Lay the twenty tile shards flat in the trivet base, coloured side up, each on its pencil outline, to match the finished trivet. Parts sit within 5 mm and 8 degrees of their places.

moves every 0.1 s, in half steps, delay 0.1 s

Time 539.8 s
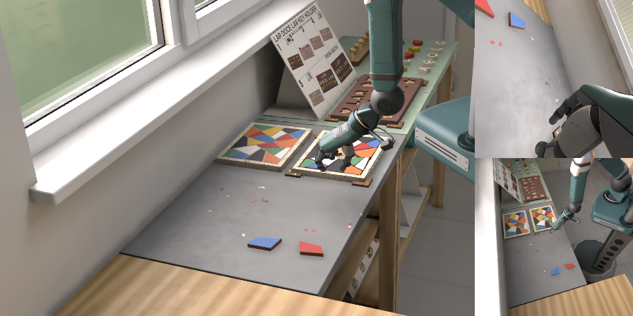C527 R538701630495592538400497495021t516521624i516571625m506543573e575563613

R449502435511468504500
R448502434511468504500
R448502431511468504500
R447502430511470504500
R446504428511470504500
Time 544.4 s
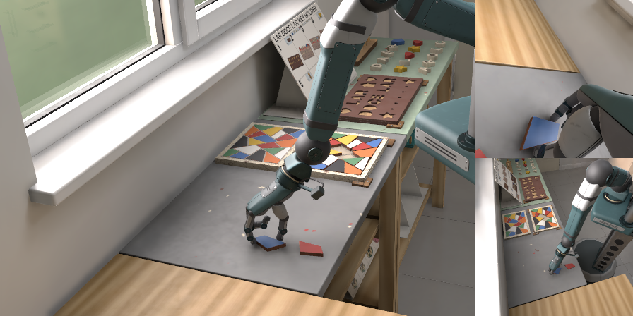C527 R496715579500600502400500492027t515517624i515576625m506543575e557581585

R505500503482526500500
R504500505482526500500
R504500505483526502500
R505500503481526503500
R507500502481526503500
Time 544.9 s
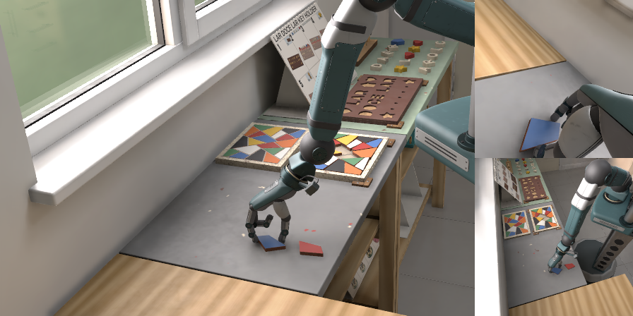C527 R497715579498599485401500517027t515517624i515576625m506543575e557581587

R506500500480524504500
R506500500481524506500
R504500502480524507500
R503502500480524507500
R502502499479522510500
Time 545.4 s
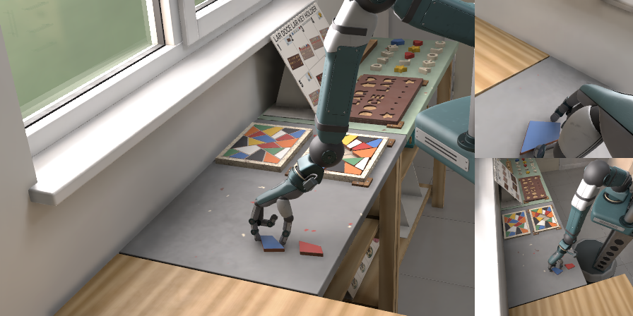C527 R498715578487594468408500539027t515517624i515576625m506543575e557581588

R502502499479522510500
R502502499478522511500
R502502499479520513500
R502502499481518514500
R502502499481516514500
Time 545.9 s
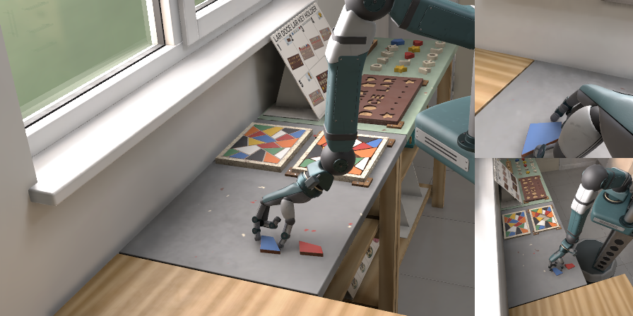C527 R498715577470584455418501557027t515517624i515576625m506543575e555585588

R499502498482514513500
R496504498488508508500
R493502498
R496500498
hold
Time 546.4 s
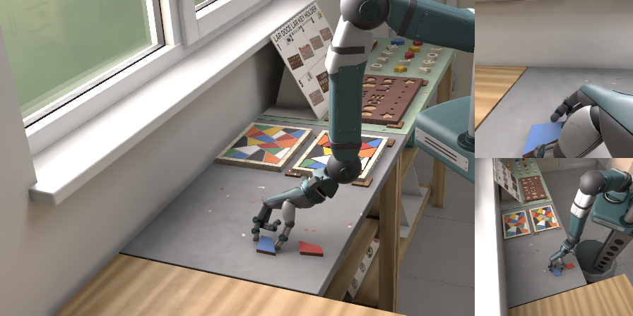C527 R496715576460576449423501563027t515517624i515576625m506543575e553590587

hold
R500496500
R500490500
R500486500
R500486500t500506500i500496500
R500488497505496496500
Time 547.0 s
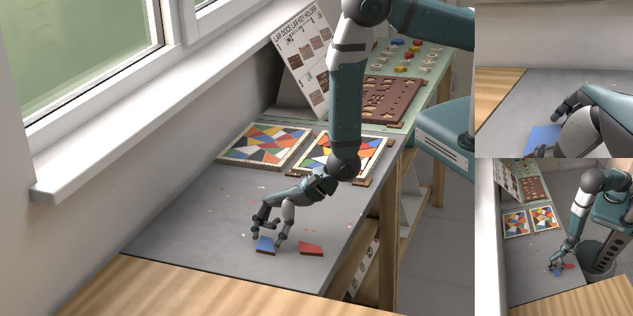C527 R496713576460576449423501563027t515517624i515576625m506543575e554588587

R500492494510490494500i500496500
R499496493515486490500t500503500i500496500
R498496491519482486500t500499500i500499500
R499494490521478484500t500508499i500492499m500500499
R498494489521478487500t500501500i500498500
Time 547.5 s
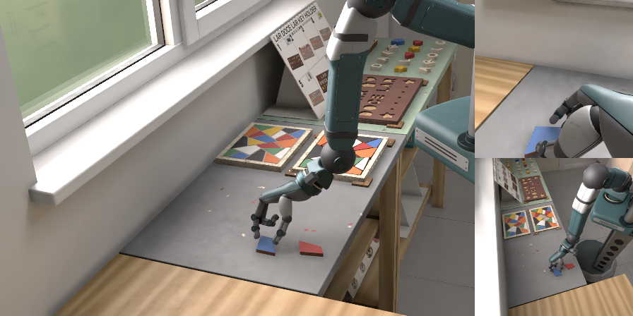C527 R496712575471584454417501555019t515523624i515571625m506543575e556583586

R499496490522476489500t501510498i501490498m500500498
R499498490522474489500t500499500i500501500m500501500
R498498489521474490500t500498501m500500501
R498498489520474493500t499495501i499505501
R499498490519474494500
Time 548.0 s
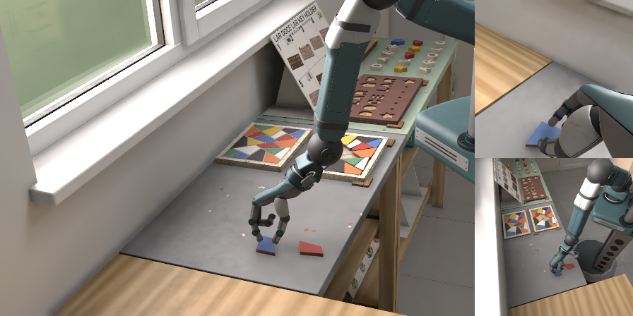C527 R497711573490594468406501535012t516528624i516567624m507544574e558579585

R499498490519474494500
R499498490520474496500
R499498490519472497500
R501498489519472497500
R501500489520472499500
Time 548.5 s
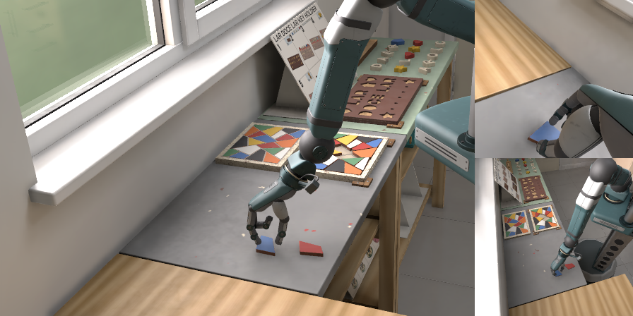C527 R497711571500599485401501510016t515525624i515569625m507543574e559578583

R501502489518472500500
R502502490517472501500
R502500490517472501500
R502500490515474503500
R501502492514478504500
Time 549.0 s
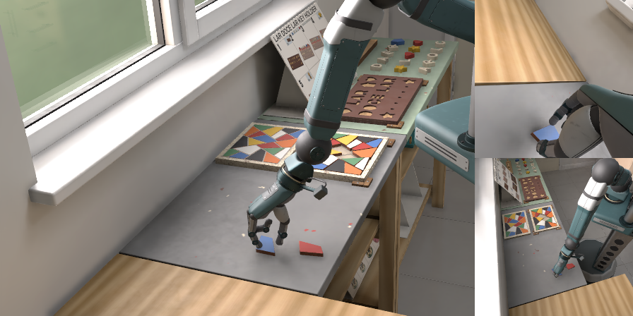C527 R497711569502600503401502484016t515525624i515569625m507543574e560578580

R502502493510484502500
R502500496506492500500
hold
hold
R500504500500500500500
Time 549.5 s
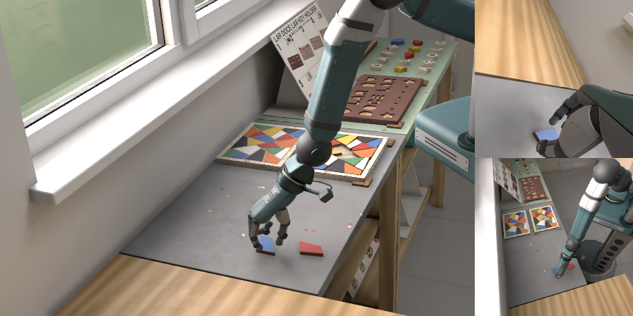C527 R497712568499599511404502472016t515525624i515569625m507543574e560578579

R501508502
R501512502
R500512500
R500510500
R500506500
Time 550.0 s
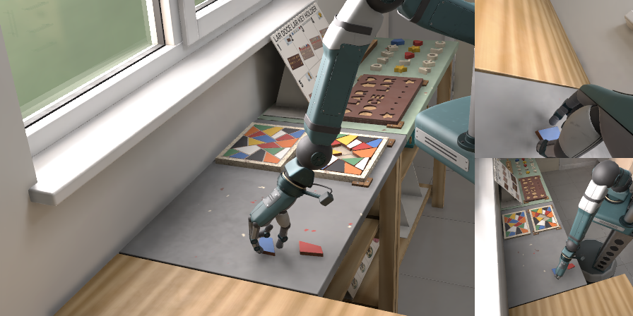C527 R497714568499599511404502472016t515525624i515569625m507543574e559580579

R497502503497506500500
R494500505494512500500
R492500509489516499500
R489500512487520501500
R488498513486524499500
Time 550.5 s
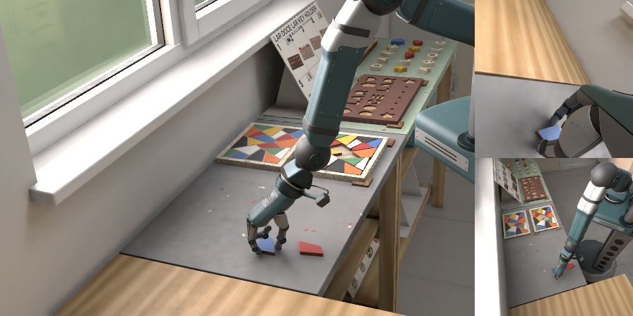C527 R496715569500600507402502479016t515525624i515569625m507543574e558581580

R488498516485526497500
R489500518485526497500
R490500519485526497500
R492500518484526500500
R492500518484526500500
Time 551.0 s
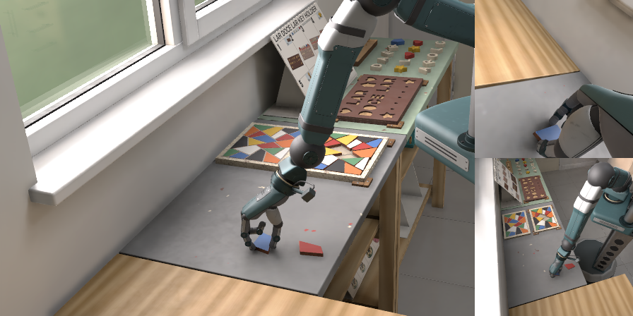C527 R493715572502600492400502503016t515525624i515569625m507543574e557582583

R493500519484526500500
R494500521484526503500
R496500520483526504500
R496500520483526504500
R497500521484524506500
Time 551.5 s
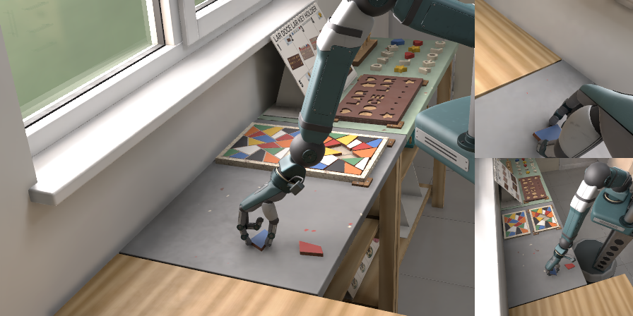C527 R491715577496597476404503527016t515525624i515569625m507543574e556583586

R499500520484524506500
R501500520482524507500
R503500519484524509500
R503502519484522509500
R504502517484522509500
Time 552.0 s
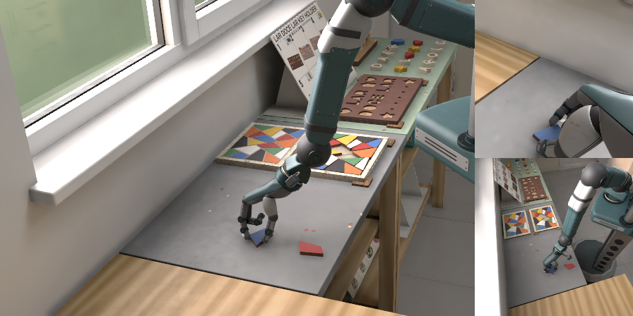C527 R490714581483592464412503548016t515525624i515569625m507543574e555584589

R504502517484522512500
R504502517485518510500
R505502512488514508500
R504502507494508505500
R503500503497504503500
